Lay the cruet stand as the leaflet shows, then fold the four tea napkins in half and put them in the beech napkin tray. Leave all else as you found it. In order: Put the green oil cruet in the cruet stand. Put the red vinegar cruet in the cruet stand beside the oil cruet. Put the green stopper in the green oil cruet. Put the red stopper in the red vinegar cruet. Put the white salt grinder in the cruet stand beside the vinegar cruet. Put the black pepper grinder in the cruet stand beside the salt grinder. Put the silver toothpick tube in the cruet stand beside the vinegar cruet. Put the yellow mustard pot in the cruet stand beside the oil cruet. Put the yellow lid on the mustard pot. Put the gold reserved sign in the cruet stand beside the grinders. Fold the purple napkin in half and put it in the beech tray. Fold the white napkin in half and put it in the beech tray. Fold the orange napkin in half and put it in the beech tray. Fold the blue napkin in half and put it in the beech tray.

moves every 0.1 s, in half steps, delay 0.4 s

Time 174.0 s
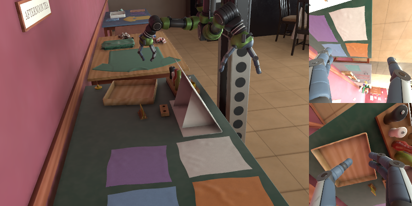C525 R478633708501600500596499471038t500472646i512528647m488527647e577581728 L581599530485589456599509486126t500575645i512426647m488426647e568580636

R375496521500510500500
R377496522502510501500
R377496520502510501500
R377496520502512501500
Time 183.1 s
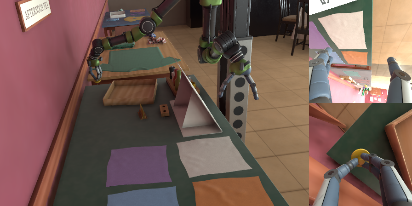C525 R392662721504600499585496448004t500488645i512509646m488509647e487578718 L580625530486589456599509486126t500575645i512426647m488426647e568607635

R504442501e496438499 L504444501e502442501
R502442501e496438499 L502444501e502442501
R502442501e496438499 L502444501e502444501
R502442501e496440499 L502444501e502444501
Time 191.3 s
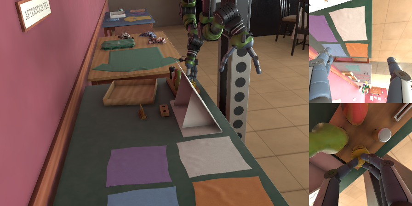C525 R549661675501600506557494582004t500488645i512509646m488509646e557572766 L581599530485589456599509486126t500575645i512426647m488426647e568580636

hold
hold
R502502501
R502504501
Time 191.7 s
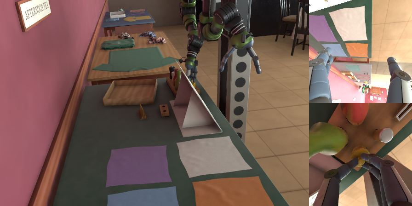C525 R549663675501600506557494582004t500488645i512509646m488509646e557573765 L581599530485589456599509486126t500575645i512426647m488426647e568580636

hold
hold
hold
Rt500509496i500493497m500493497
R500500500t500501499i500502499m500501499
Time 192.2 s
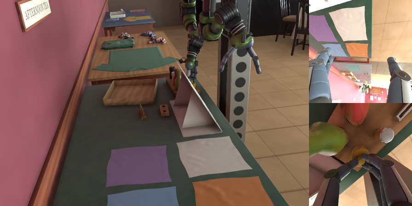C525 R549663675501600506558494582004t500488644i512509646m488509646e557573765 L581599530485589456599509486126t500575645i512426647m488426647e568580636

Rt500491500i500511500m500511500
R500498500t500488501i500514500m500513500
Rt500488502i500514501m500513501
R502496501t500490502i500507501m500507501
Rt500496500
Rt500500499
Rt500502500i500499500
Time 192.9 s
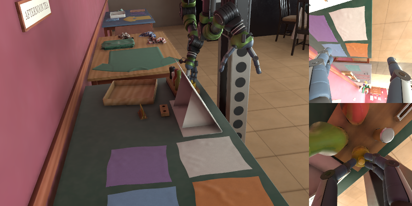C525 R549663675501600506558494582026t500478645i512521646m488521646e557573765 L581599530485589456599509486126t500575645i512426647m488426647e568580636

Rt500502500
R500500500
hold
R500490500
R500470500
R500442500
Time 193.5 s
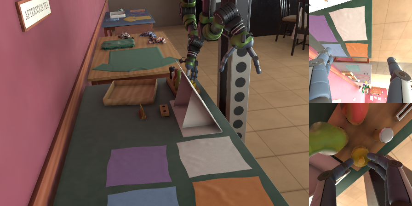C525 R549663675501600506558494582031t500476645i512523647m488523647e557573765 L581599530485589456599509486126t500575645i512426647m488426647e568580636

R500414500
R500412500
R501438502
hold
hold
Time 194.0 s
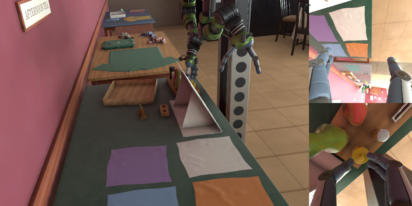C525 R549656675501600506558494582031t500476645i512523647m488523647e557571767 L581599530485589456599509486126t500575645i512426647m488426647e568580636

hold
hold
R496466499500502500500i500499500m500498500
R490436499500504500500t500501500
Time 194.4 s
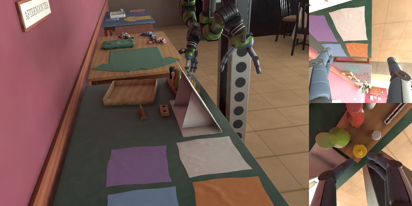C525 R549648675501600506557494582030t500476645i512523647m488523647e557570769 L581599530485589456599509486126t500575645i512426647m488426647e568580636

R471420498498512499500
R452430500498520501500
R429452500498530501500
R410472501497538503500
R398484499497542503500
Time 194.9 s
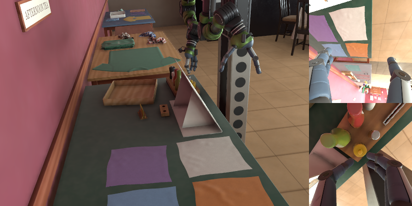C525 R548644675502600506558494581029t500476645i512522647m488522647e557570770 L581599530485589456599509486126t500575645i512426647m488426647e568580636

R394492500496544505500
R392494497496544505500
R392496493496544505500
R391500480497540503500
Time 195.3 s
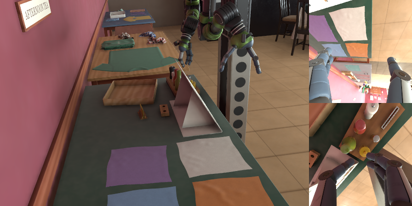C525 R539635675502600504569496572028t500477645i512522647m488522647e567570769 L581599530485589456599509486126t500575645i512426647m488426647e568580636

R394508469497534503500
R397514453499528502500
R398520443499524502500
R398522435499522502500
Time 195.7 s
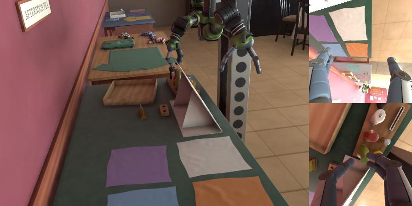C525 R522634674501600501584498554028t500477645i512522647m488522647e577573759 L581599530485589456599509486126t500575645i512426647m488426647e568580636

R400522431499520502500
R404524428499520502500
R407524427499518502500
R419528422499516502500
